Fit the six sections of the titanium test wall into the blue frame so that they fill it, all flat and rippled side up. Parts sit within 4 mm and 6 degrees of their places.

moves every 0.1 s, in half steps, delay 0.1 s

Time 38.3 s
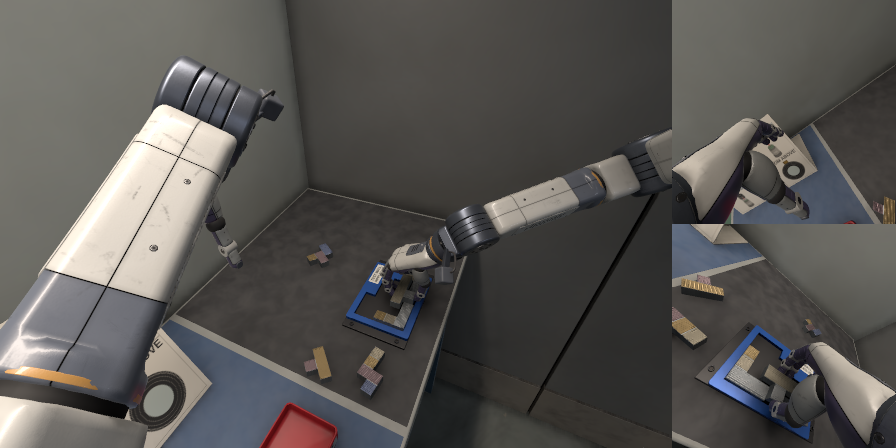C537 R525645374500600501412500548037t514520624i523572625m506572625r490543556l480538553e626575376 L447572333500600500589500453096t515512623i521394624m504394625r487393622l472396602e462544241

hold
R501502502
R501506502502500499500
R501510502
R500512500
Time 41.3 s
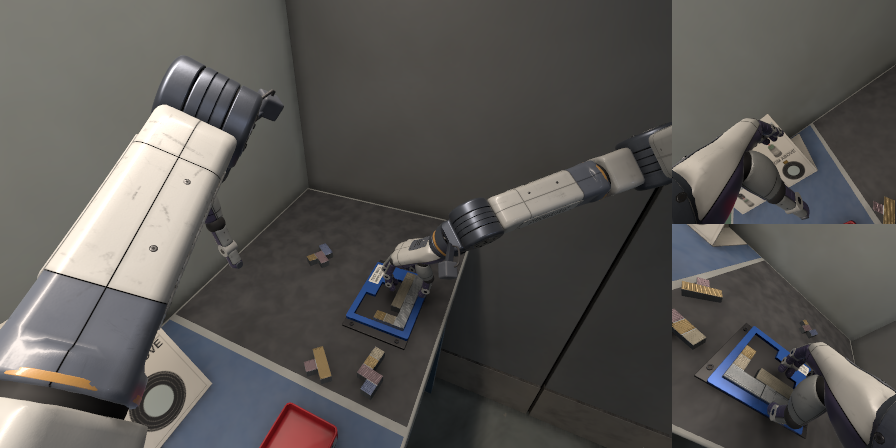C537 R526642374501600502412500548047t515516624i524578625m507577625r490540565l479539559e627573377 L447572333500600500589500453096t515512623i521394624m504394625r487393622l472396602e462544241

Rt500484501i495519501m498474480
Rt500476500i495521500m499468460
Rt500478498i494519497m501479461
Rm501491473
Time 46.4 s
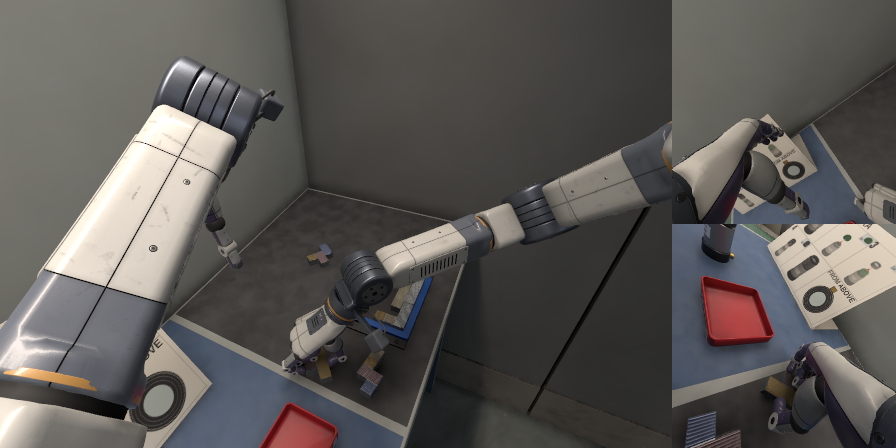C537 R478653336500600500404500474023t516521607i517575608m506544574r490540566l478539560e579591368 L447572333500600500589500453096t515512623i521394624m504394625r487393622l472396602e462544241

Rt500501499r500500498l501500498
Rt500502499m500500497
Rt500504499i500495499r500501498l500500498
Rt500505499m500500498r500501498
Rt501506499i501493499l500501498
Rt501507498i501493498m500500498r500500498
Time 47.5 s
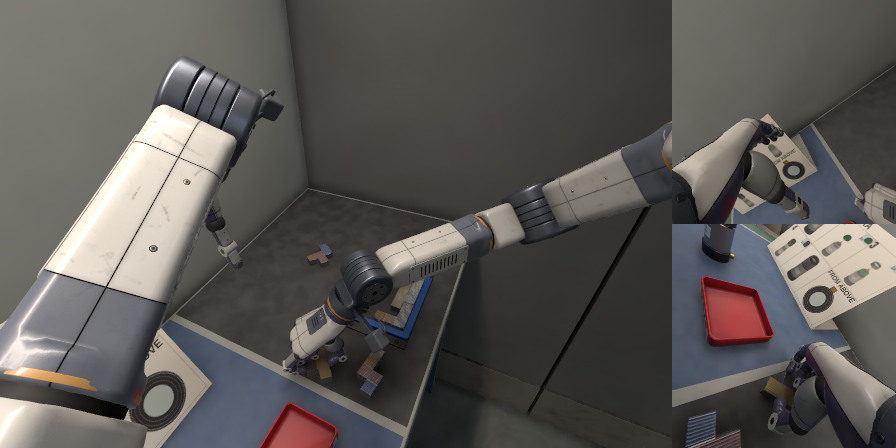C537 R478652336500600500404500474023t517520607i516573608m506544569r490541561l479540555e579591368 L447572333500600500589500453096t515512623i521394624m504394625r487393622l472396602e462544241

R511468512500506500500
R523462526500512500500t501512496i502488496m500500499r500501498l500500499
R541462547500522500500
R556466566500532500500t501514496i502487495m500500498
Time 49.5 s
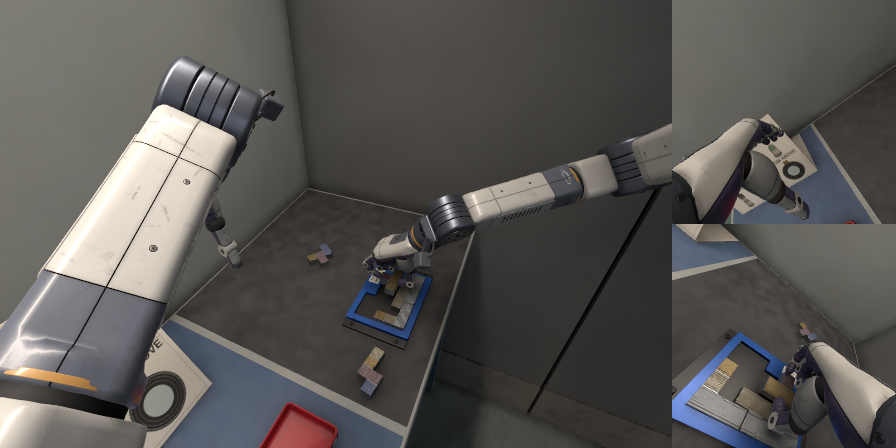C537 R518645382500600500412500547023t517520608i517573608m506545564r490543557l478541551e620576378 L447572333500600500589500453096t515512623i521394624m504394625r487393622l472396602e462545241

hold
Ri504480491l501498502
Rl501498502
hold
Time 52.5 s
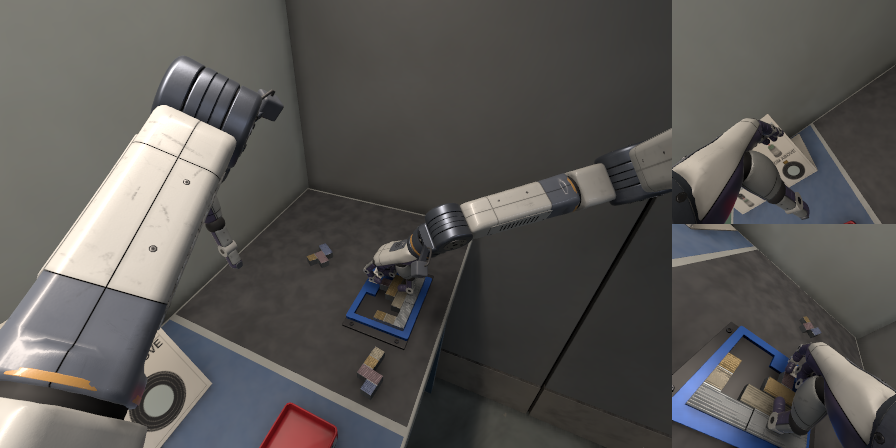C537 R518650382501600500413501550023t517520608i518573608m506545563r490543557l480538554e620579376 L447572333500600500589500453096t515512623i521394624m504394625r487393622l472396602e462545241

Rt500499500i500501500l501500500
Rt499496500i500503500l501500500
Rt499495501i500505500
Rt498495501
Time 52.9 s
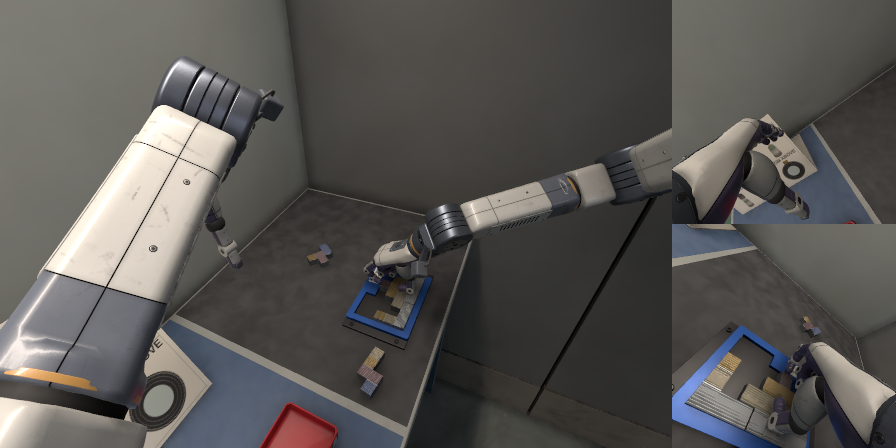C537 R519650382501600500413501550026t517519607i518575608m506545563r490543557l479538554e620579376 L447572333500600500589500453096t515512623i521394624m504394625r487393622l472396602e462545241

Rt499497500
hold
Rt500498500
R500496500
R500488500
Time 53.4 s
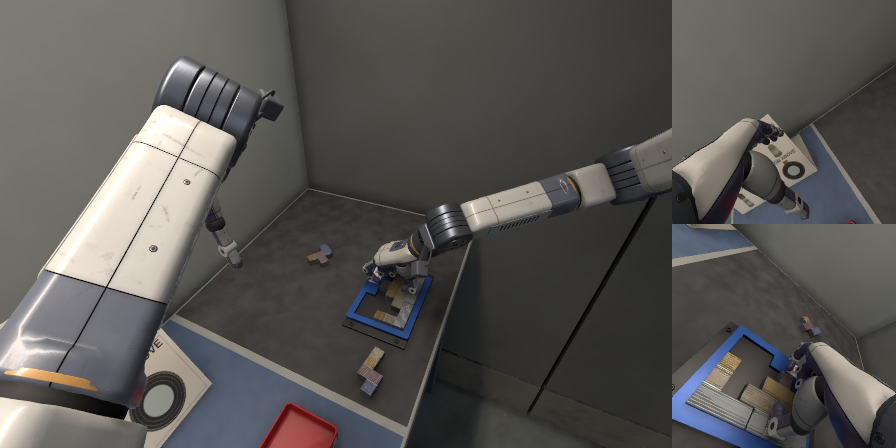C537 R519650382501600500413501550032t515515608i518578608m506545563r490543557l479537554e620579376 L447572333500600500589500453096t515512623i521394624m504394625r487393622l472396602e462545241

R500476500t501500500m500500501r500500501l500500501
R500468500t501501499i499500499m500499505r500499502
R500470500t500502499i498500499m500498507r500498506l500501504
R500474500m500499508
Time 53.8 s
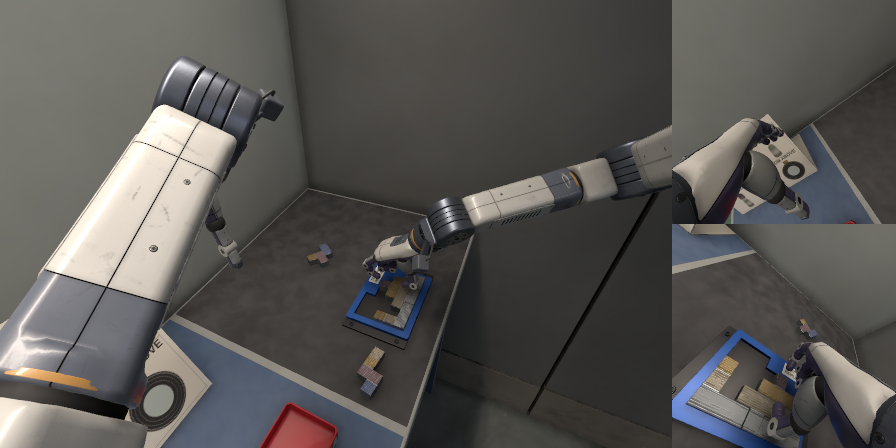C537 R519645382501600500413501550030t516515607i517578608m506543567r490542559l479538556e620577377 L447572333500600500589500453096t515512623i521394624m504394625r487393622l472396602e462545241

R500478500m500500506
R498480501m500501504r500500502
Rr500500502l501501501
R500496500m500500501r500500502
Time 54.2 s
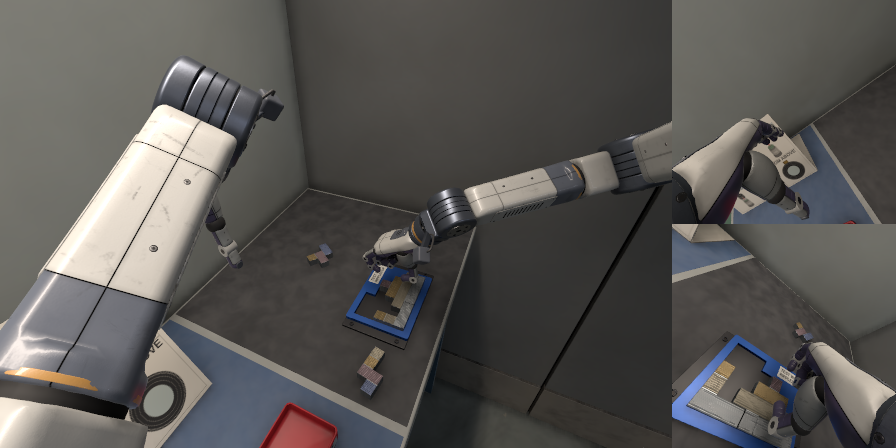C537 R519641382501600500413501550030t516516607i516578607m506544573r490541564l479539558e621575378 L447572333500600500589500453096t515512623i521394624m504394625r487393622l472396602e462545241

Rm500500501r500500502l500500501
Rl500500501
hold
Rt500500501i500500502m500500501
Rt502496508i500506510m500501512
Rt502487515i502517517m499512533
Rt500478515i504524514m499541547
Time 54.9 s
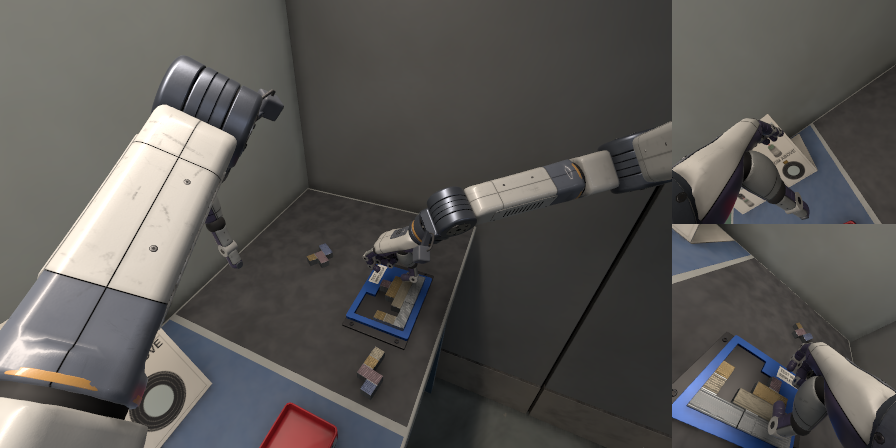C537 R519641382501600500413501550034t517514612i516582614m506543581r490541565l479539560e621575378 L447572333500600500589500453096t515512623i521394624m504394625r487393622l472396602e462545241

Rt498477508i506519506m500555538
Rt501484502i506509500m501550518
Rt499493499i504502499m501528502
Rt499497499m501512499
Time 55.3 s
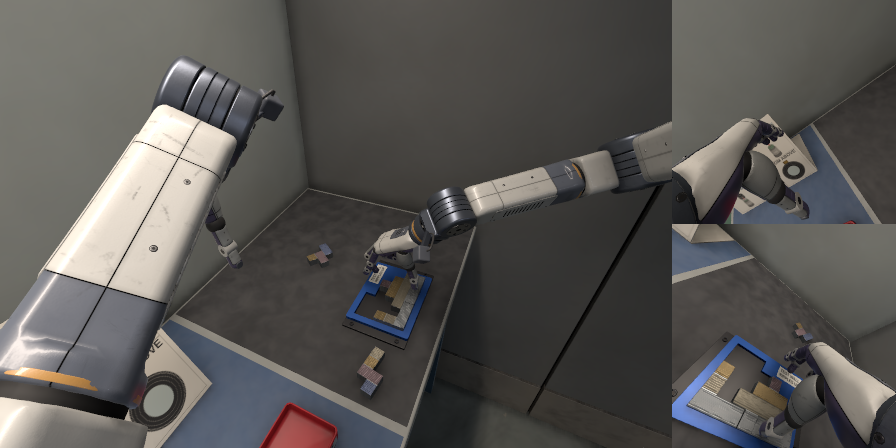C537 R519641382501600500413501550096t517489623i522603625m506599626r490541565l479539560e621575378 L447572333500600500589500453096t515512623i521394624m504394625r487393622l472396602e462545241

Rt498499500i501503499
hold
hold
hold
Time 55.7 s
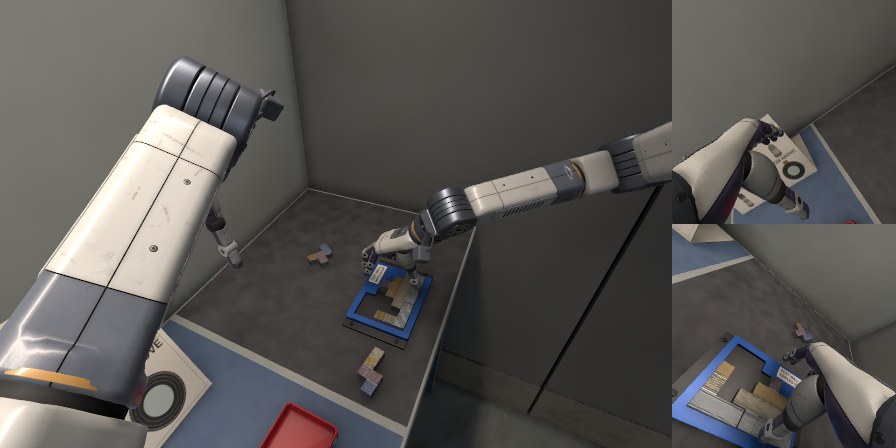C537 R519641382501600500413501550096t515488623i523604625m506606625r490541565l479539560e621575378 L447572333500600500589500453096t515512623i521394624m504394625r487393622l472396602e462545241

R488494511500504500500t500517501i500488500m500488500
R474490526500512500500
R451490549500522500500t500515501i500489500m500488500
R434496566500530500500m500488500
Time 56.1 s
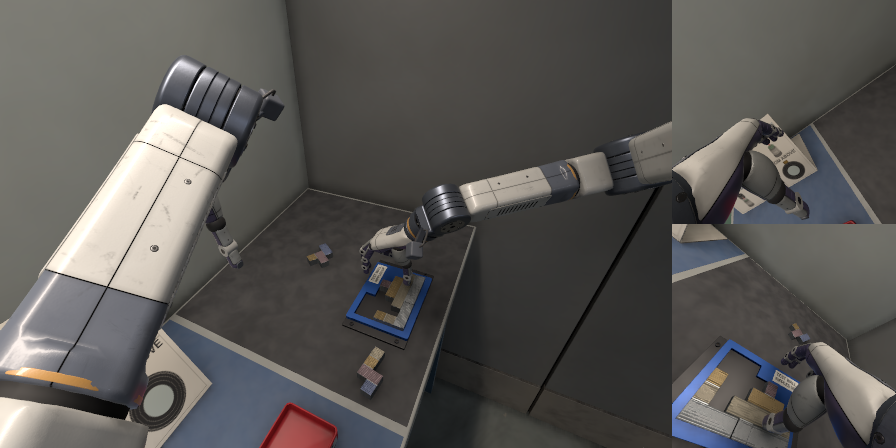C537 R515640386501600500417501556074t515504624i523592625m506595625r490541565l479539560e617578378 L447572333500600500589500453096t515512623i521394624m504394625r487393622l472396602e462545241

R417498580500536500500t500504500i500494500m500495500
R407500587501540502500i500495500m500495500
R405500591501542502500i500495500m500497500e380530486
R405502591501542502500t500508500m500495500l500500499
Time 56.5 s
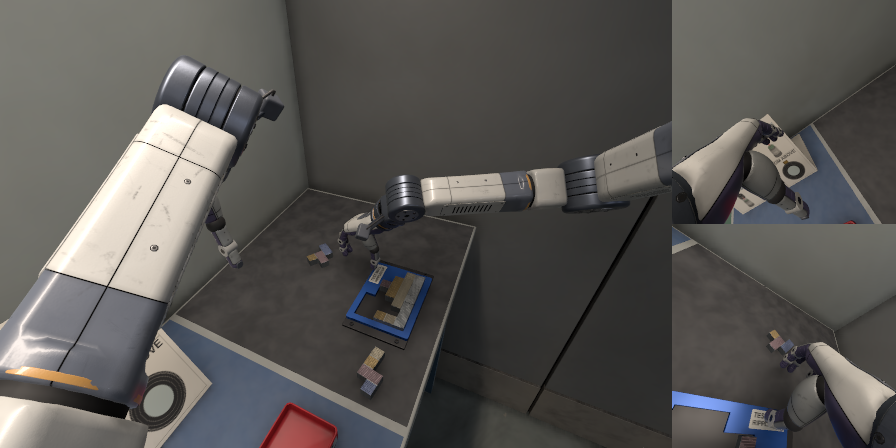C537 R498640402501600499433501574064t515508624i523586625m506587625r490541565l479539560e598586375 L447572333500600500589500453096t515512623i521394624m504394625r487393622l472396602e462545241

R413508585503540500500t500501500i500499500m500499500l501500500
R422518574503536500500
R443522555503526500500m500501500
R460520538503518500500t500498500
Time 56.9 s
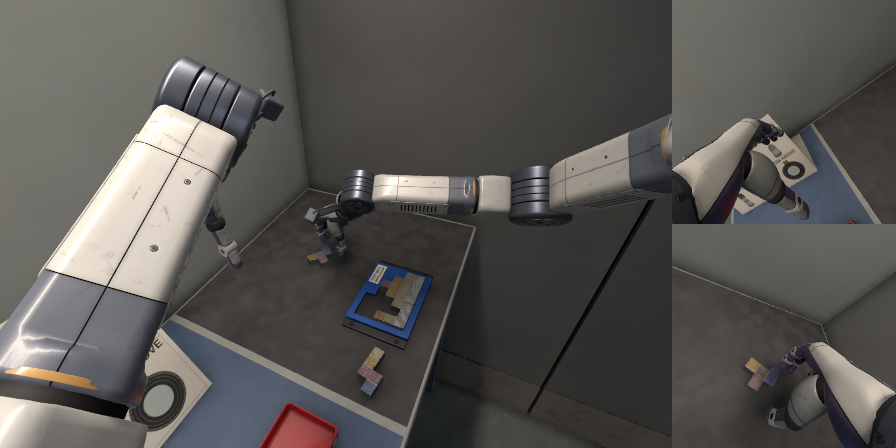C537 R483642416501600499451501587061t515509624i523585625m506586625r490541565l479539560e576587372 L447572333500600500589500453096t515512623i521394624m504394625r487393622l472396602e462544241

R481516521503510500500
R494510509
hold
R501502502
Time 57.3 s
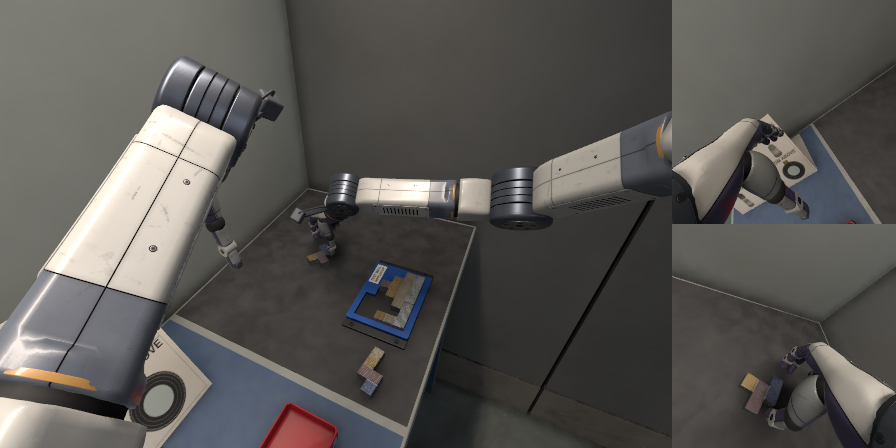C537 R481645418500600500455500589062t515508624i523585625m506586625r490541565l479539560e571586371 L447572333500600500589500453096t515512623i521394624m504394625r487393622l472396602e462544241

hold
hold
hold
R500512500t500505500i500495500m500495500
R500526503
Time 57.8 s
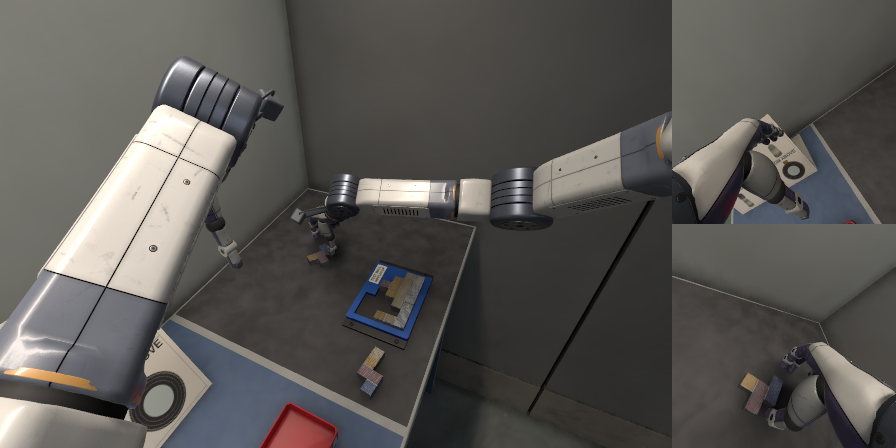C537 R481645419500600500455500589061t515509624i523585625m506585625r490541565l479539560e571586370 L447572333500600500588500453096t515512623i521394624m504394625r487393622l472396602e462544241

R500530503t500505500i500495500m500495500
R498522501t500504500i500495500m500495500
R499512498t500504500i500495500m500495500
R500506497t500504500i500495500m500495500
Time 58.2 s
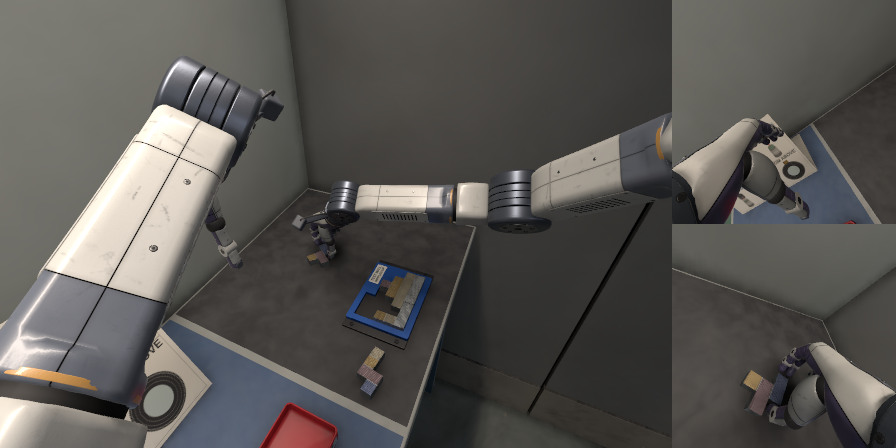C537 R481650419500600500455500589048t515515624i523578625m506578625r490541565l479539560e570587369 L447572333500600500589500453096t515512623i521394624m504394625r487393622l472396602e462544241

Rt500504500i500495500m500495500
Rt500504500i500495500m500495500
Rt500504500i500498500m500495500
Ri500498499m500498499
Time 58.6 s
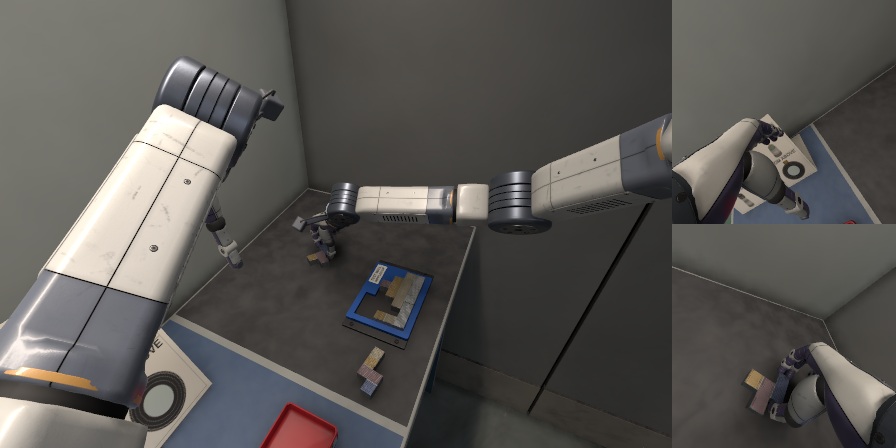C537 R481650419500600500455500589040t515518625i523574625m506574625r490541565l479539560e570587369 L447572333500600500589500453096t515512623i521394624m504394625r487393622l472396602e462544241

Rt501515497i500493498m500494498r500500498l500501498
Rt502525494i499487497m500489496r500500497l500500497
Rt502528492i499486497m500487496
R500498500t502528492i498485497m499486496r500500497l501500497
R500494500r500500497
R500486500i498485497m499486496l501501498
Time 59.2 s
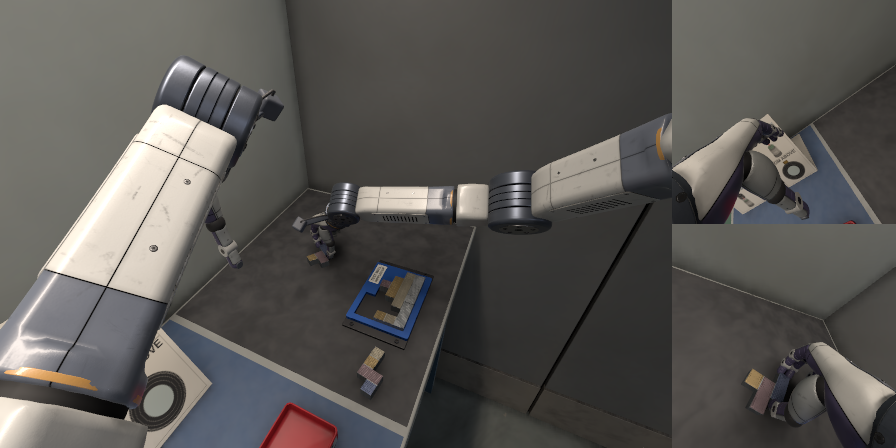C537 R481650419500600500455500589037t515520624i524573625m506573625r490541562l479539556e570587369 L447572333500600500589500453096t515512623i521394624m504394625r487393622l472396602e462544241

R500478500r500500497l500500498
R502470496500496500500
R505464489498488501500t502528492r500501497l500500498
R511462480498472501500
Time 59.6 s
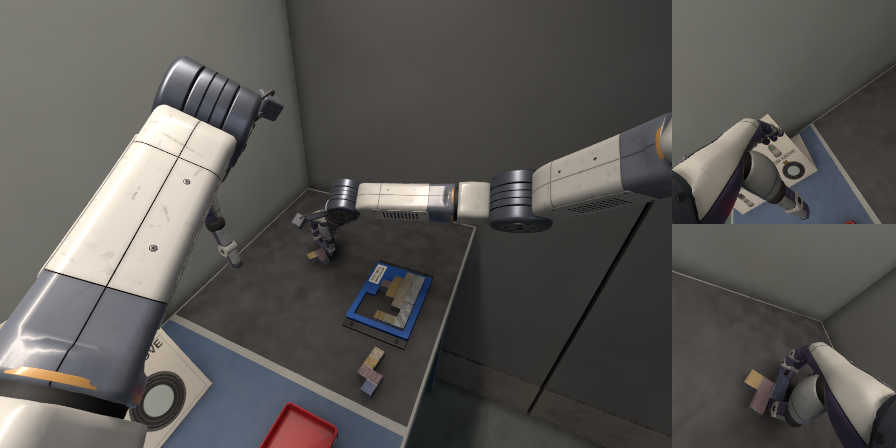C537 R481646418500600500454500589037t515520624i523573625m506573625r490541559l479539554e572587371 L447572333500600500589500453096t515512623i521394624m504394625r487393622l472396602e462544241

R517464471500456500500e561488531
R521472461500444500500r500501498l500501499e570484534
R525486453500434500500e572480533
R526494447498428501500e568476531
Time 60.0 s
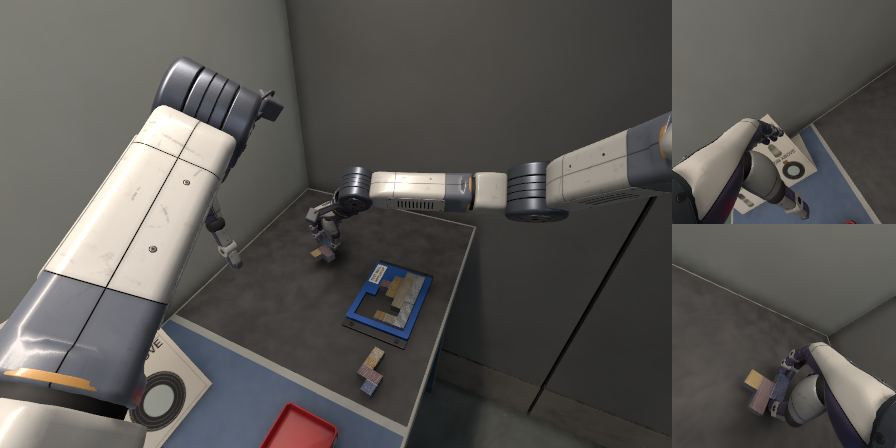C537 R484640413500600500431500572037t515520624i523573625m506573625r490542557l479540552e584584376 L447572333500600500588500453096t515512623i521394624m504394625r487393622l472396602e462545241

R528498446498426501500e561470531
R526498447498426501500r499501500l500501499
R528500449498426501500
R528500449498426501500
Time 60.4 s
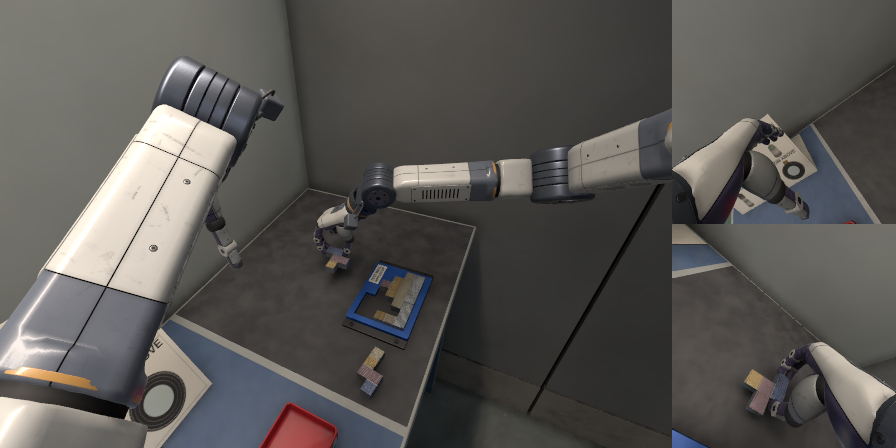C537 R489640403500600500406500533037t515520624i523573625m506573625r490543556l478541551e594579381 L447572333500600500589500453096t515512623i521394624m504394625r487393622l472396602e462545241

R528500449500426500500
R526498447500426500500
R525498448500426500500
R526498447497426500500
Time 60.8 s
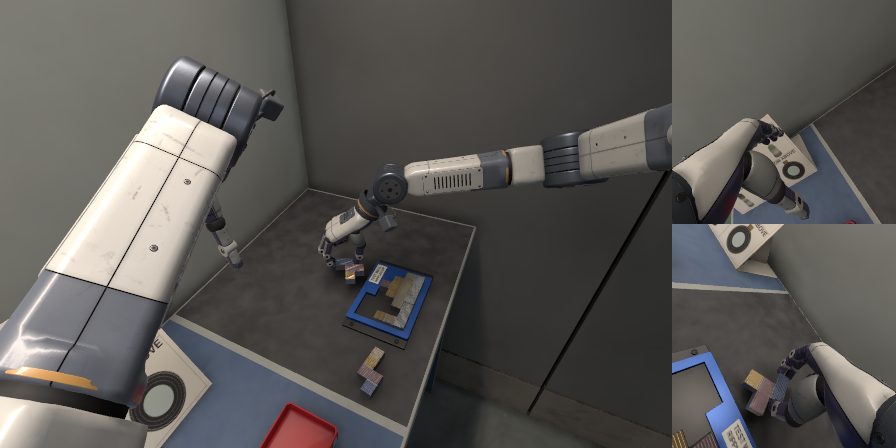C537 R494640393500600501401500486037t515520624i523573625m506573625r490543556l478542551e597575384 L447572333500600500589500453096t515512623i521394624m504394625r487393622l472396602e462545241

R525498448498426501500
R526498447498426501500
R526500447500426500500
R526500450499430498500
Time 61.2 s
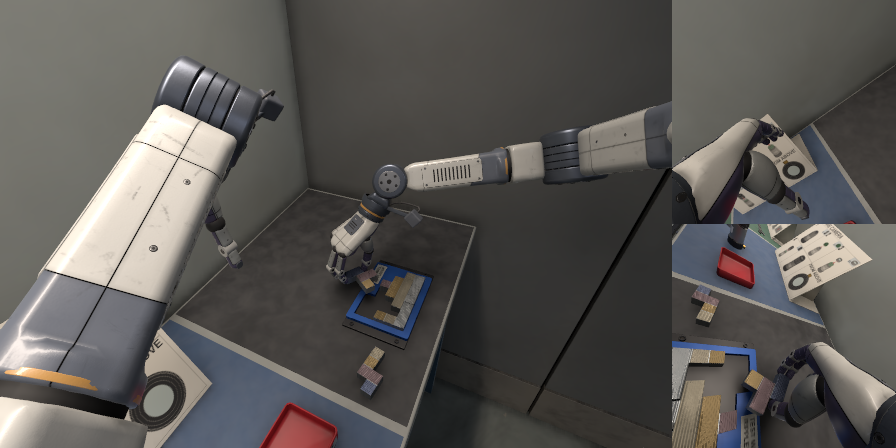C537 R499640383499600501418500442037t515520624i523573625m506573625r490543556l478542551e595575384 L447572333500600500589500453096t515512623i521394624m504394625r487393622l472396602e462545241

R522502455499436498500
R518506463499448498500
R513512474499462498500
R508512484499478498500
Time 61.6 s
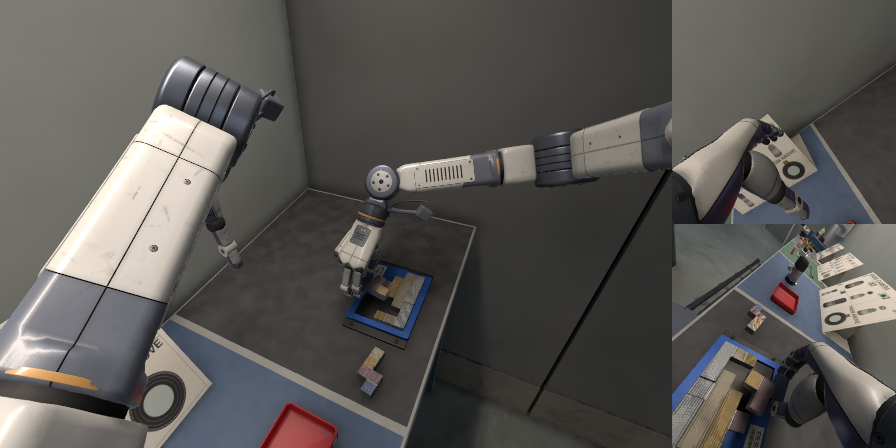C537 R503641375499600501446500416037t515520624i523573625m506573625r490543556l478542551e591576384 L447572333500600500589500453096t515512623i521394624m504394625r487393622l472396602e462545241

R504508492
R502502499500498500500
R500500500
hold
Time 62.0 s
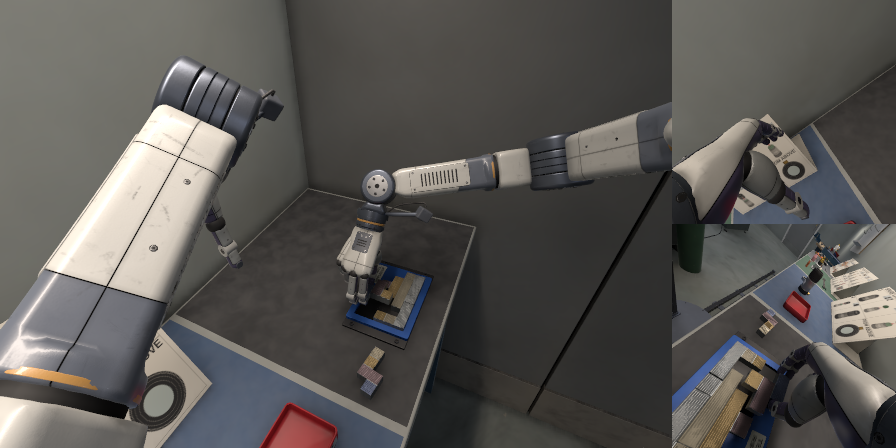C537 R504642374499600500452500412037t515520624i523573625m506573625r489543556l478541551e590576383 L447572333500600500588500453096t515512623i521394624m504394625r487393622l472396602e462545241

hold
Rl501498502
hold
hold
Rl502498502
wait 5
R500502503498498494500
R499506506496498491500
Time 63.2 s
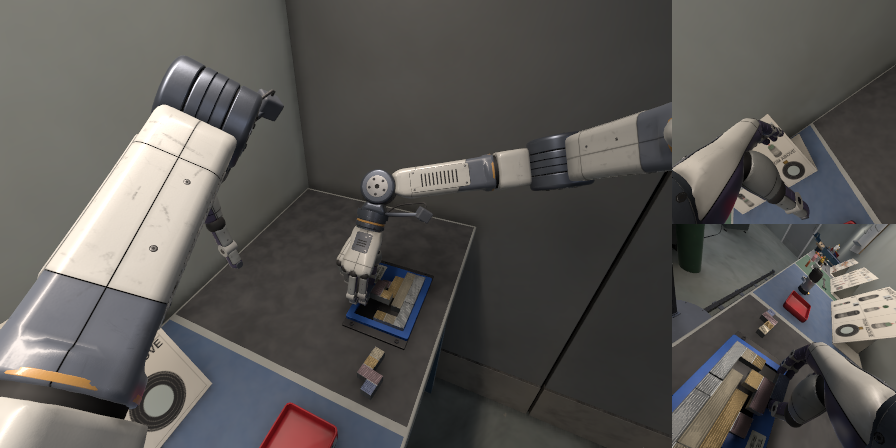C537 R504642374500600500452500412037t515520624i523573625m506573625r489543557l479538553e590576383 L447572333500600500589500453096t515512623i521394624m504394625r487393622l472396602e462545241

R498510504
R498512501499498496500
R503512498
R505512497500498500500
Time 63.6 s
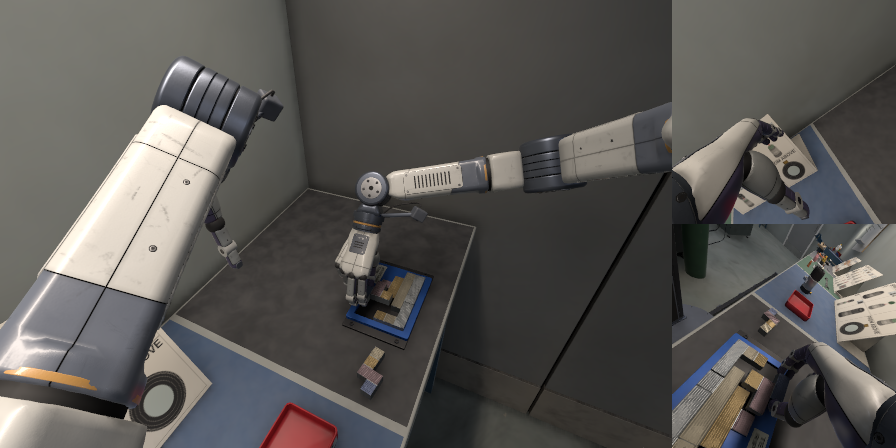C537 R504645375504600499454501411037t515520624i523573625m506573625r489543557l479538553e587577382 L447572333500600500589500453096t515512623i521394624m504394625r487393622l472396602e462545241

R505512497
R502512499
R500508503
R498506504
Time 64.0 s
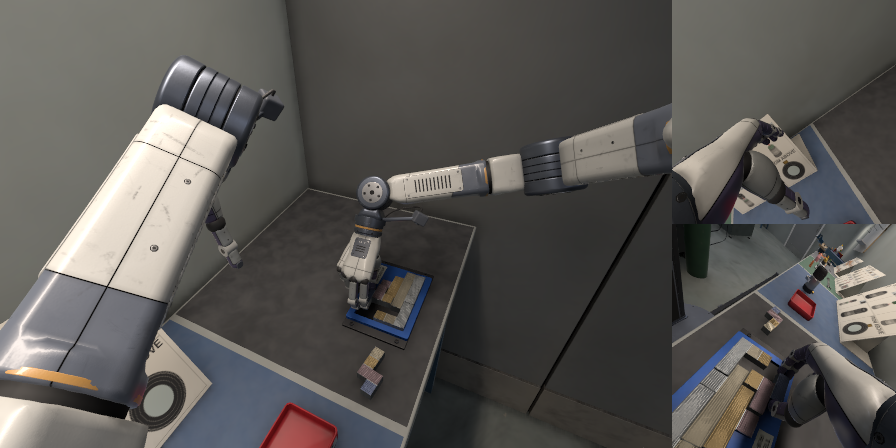C537 R505647374504600498454500411037t515520624i523573625m506573625r489543557l479538553e587578382 L447572333500600500589500453096t515512623i521394624m504394625r487393622l472396602e462545241

R499504506
hold
R500500503
R500500503
hold
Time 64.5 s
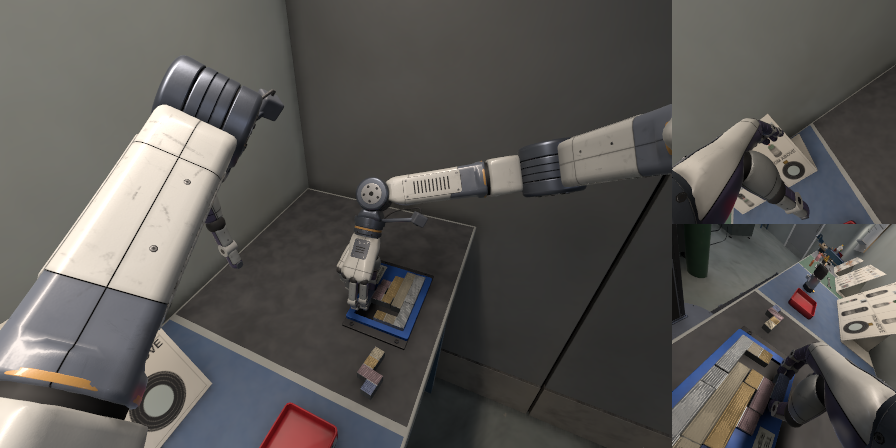C537 R505648375504600498454500411037t516520624i523573625m506573625r489543557l479538553e586578381 L447572333500600500589500453096t515512623i521394624m504394625r487393622l472396602e462545241

hold
R500502503t501514497i499492499m500493498l500500501
Rt499500500i500499500m500499500l500500501
Rt500498500i500502500m500502500l501500500
Rt500496500i500504500m500504500l501500500
R500496503t500497500i500504500m500504500
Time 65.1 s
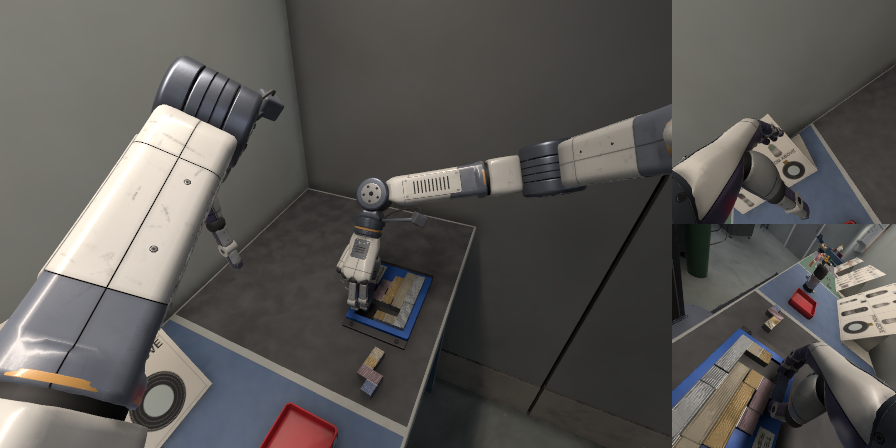C537 R505648375503600498454500411042t516518624i523575626m506574625r489543557l479538554e586578381 L447572333500600500589500453096t515512623i521394624m504394625r487393622l472396602e462545241

R501490502
R500480500t500498500i500501500r500500501
R502474499t500499500r500498503l500500503
R499472498t499500500r500499503
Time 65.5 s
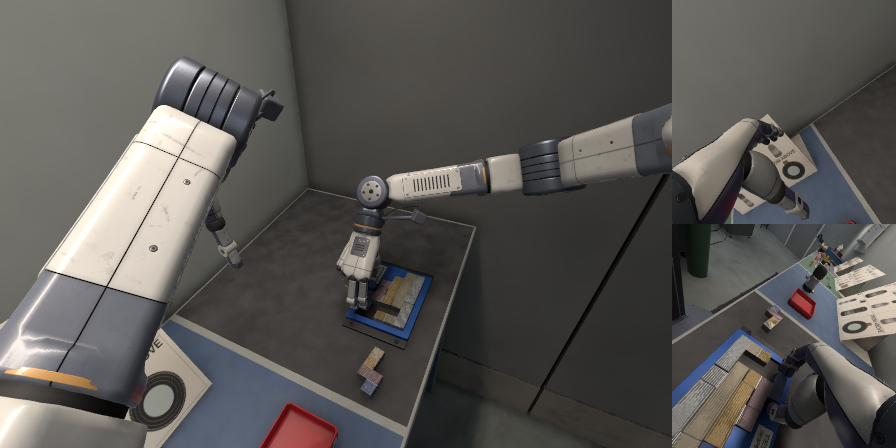C537 R505645375504600498454500411047t516515624i523578626m506577625r490543557l479538554e587577382 L447572333500600500589500453096t515512623i521394624m504394625r487393622l472396602e462545241

R500478500t500501500r501497504
R500486500r501497504l501500502
Rt500501500r500498504
Rr500500502
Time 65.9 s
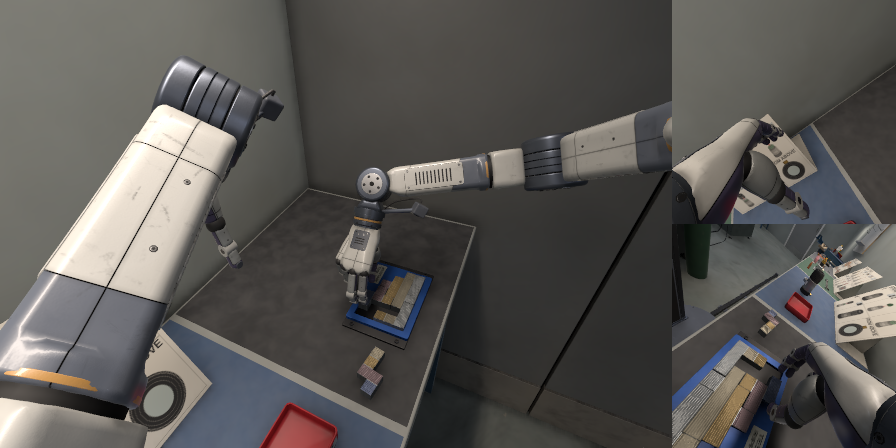C537 R505642375504600498454500411047t515515624i523578626m506577625r491539562l479538557e588576383 L447572333500600500589500453096t515512623i521394624m504394625r487393622l472396602e462545241

Rr500500502l500501501
Rr500500502
Rt500499500i500501500m500499500
Rt500494501i499508501m499491497
Rt500484501i496518501m499474480r500501500
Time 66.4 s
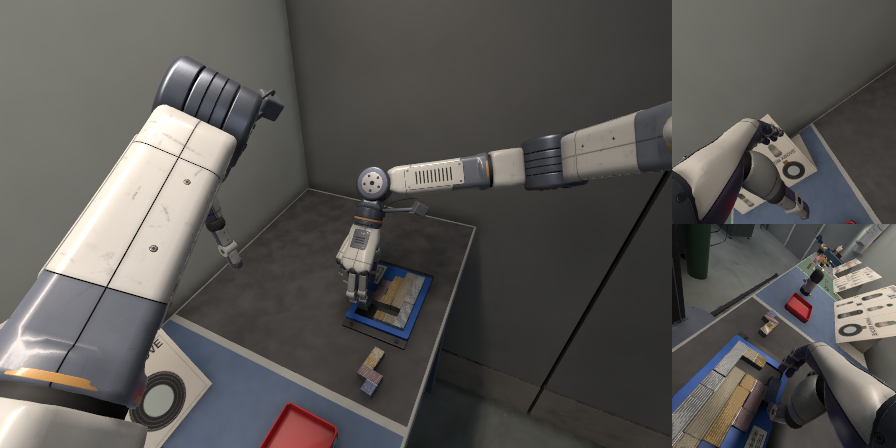C537 R505642375504600498454500411048t515514625i523580626m506575625r490539565l479539558e588576383 L447572333500600500589500453096t515512623i521394624m504394625r487393622l472396602e462545241

Rt500476499i495522499m500468460r500501501l500500501
Rt500478498i494519497m500478460
Ri495511497m501492471
hold
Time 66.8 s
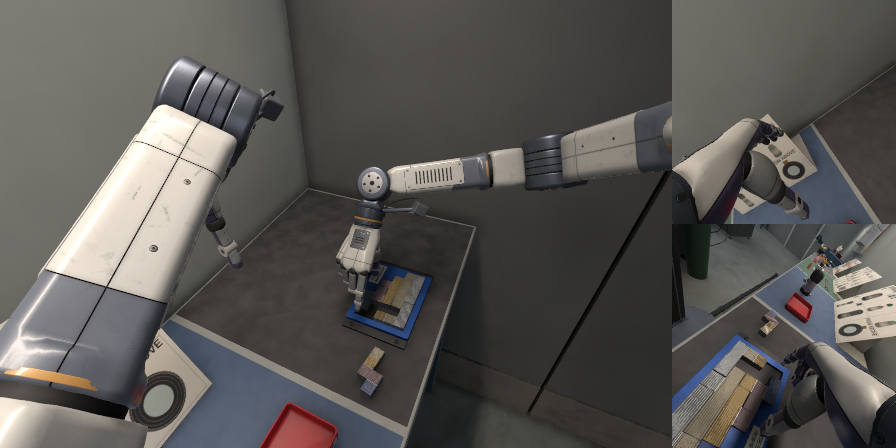C537 R505642375504600498454500411070t515489623i517604624m506544581r490540566l479539559e588576383 L447572333500600500589500453096t515512623i521394624m504394625r487393622l472396602e462545241

Rm500499494
Rm500499497
R499496496500504500500t500515501i500489501m500500498
R499488488500514500500t500517499
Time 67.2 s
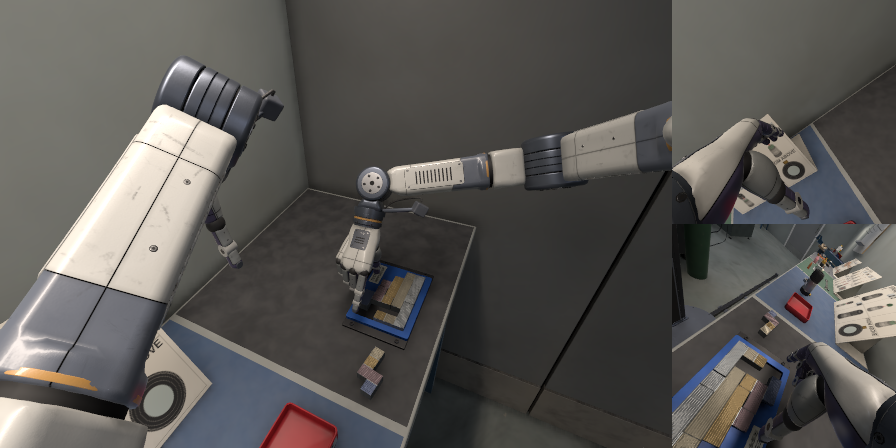C537 R505642375504600498454500411067t515491624i515603624m506543575r490540566l479539559e588576383 L447572333500600500589500453096t515512623i521394624m504394625r487393622l472396602e462545241

R500486476500528500500t500515497i500487501
R500492461501544502500t500510491i500487490
R499498450501558502500t501511485i500486485e557494504
R497500441501568502500t501510490i500490490e557494501
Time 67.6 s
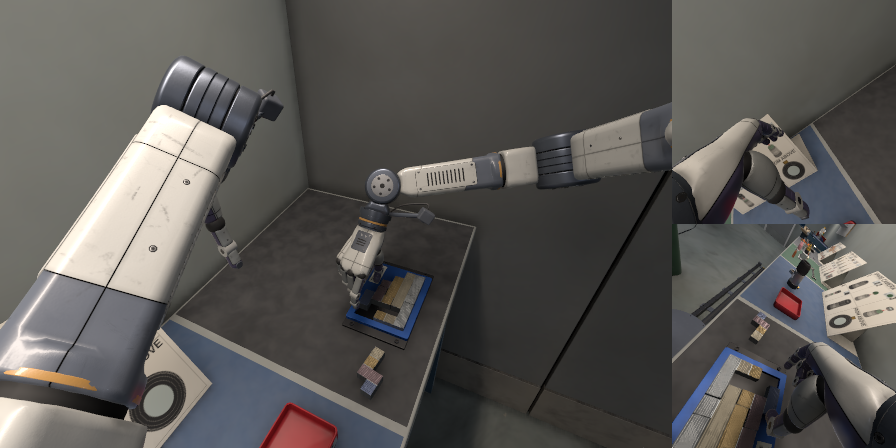C537 R504640369503600498433501426037t516510616i515582617m506544574r490540566l479539559e596576384 L447572333500600500588500453096t515512623i521394624m504394625r487393622l472396602e462545241

R500500437501572502500t500508498i501493498m500500498r500500498l500501499
R499500432501574502500t499501497i500499497m500499500r499500500l500501500
R499498432501574502500t500505497i501495497m500500499r500500499l500500499
R498498431501576502500t500511495i501489495m500500497r500500497l500500497
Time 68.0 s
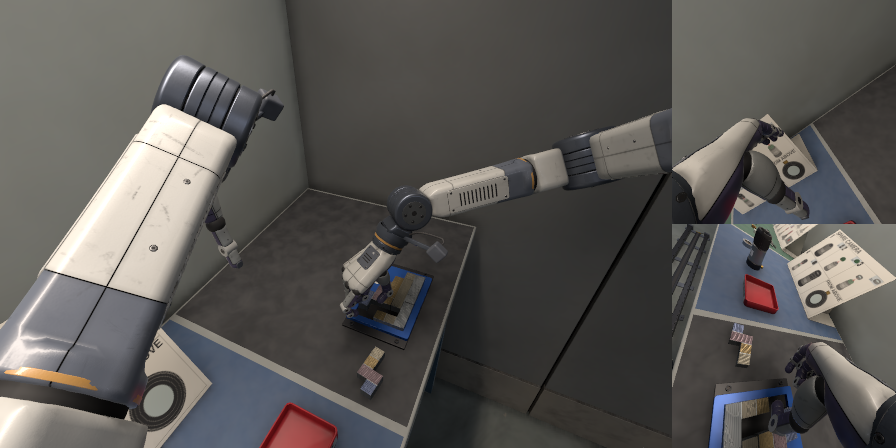C537 R504640357502600498407501464028t516517609i516577611m506543574r490540565l478539559e604577382 L447572333500600500588500453096t515512623i521394624m504394625r487393622l472396602e462545241

R497500433501576502500t500499501i500501500m500500501r500500501l500500501e520572435
R496500435501576502500t500503499i501496496m500500499r500501499l501500500
R497504436503576500500t500492499i499508498m500500502r500500502l500500502
R497508436504576499500m500500501r500500501
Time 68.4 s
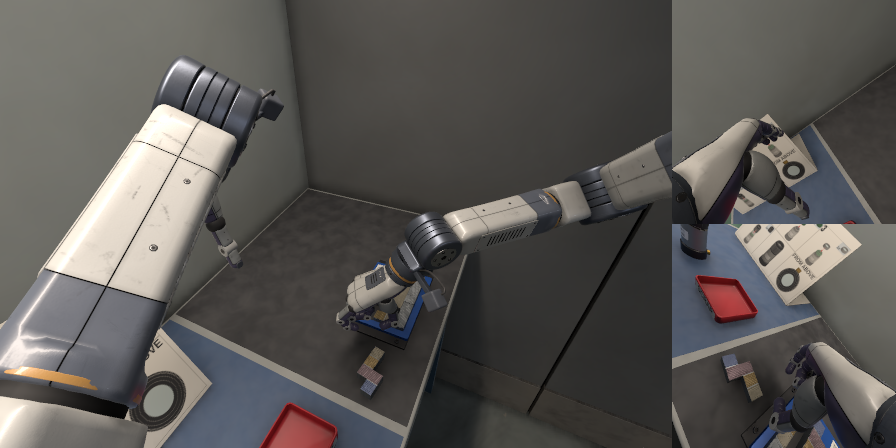C537 R504640344500600498401500511022t516521608i517572608m506544573r490540565l479539559e607591368 L447572333500600500588500453096t515512623i521394624m504394625r487393622l472396602e462544241

R498518438503572498500l500500501
R497524443502566499500
R498530455502554499500
R499528467503540498500
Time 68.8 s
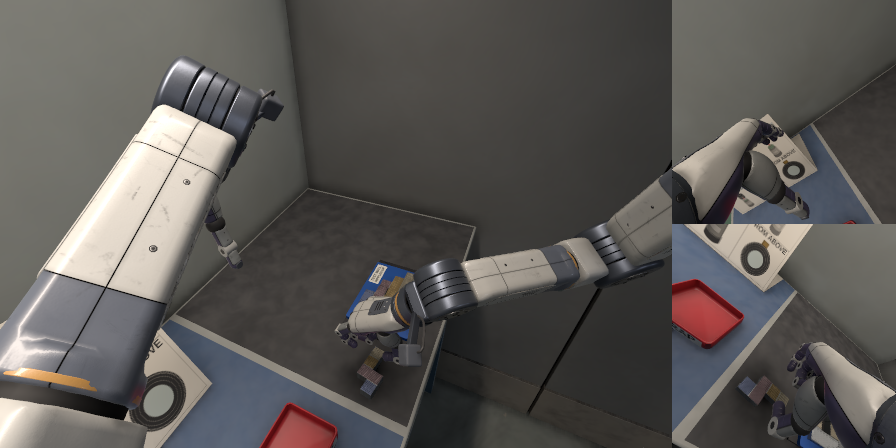C537 R503643334499600499414500551030t516516607i516578608m506543574r490540566l478539559e604605347 L447572333500600500589500453096t515512623i521394624m504394625r487393622l472396602e462544241

R501522480503524498500
R501514492
R500508497
R500506500
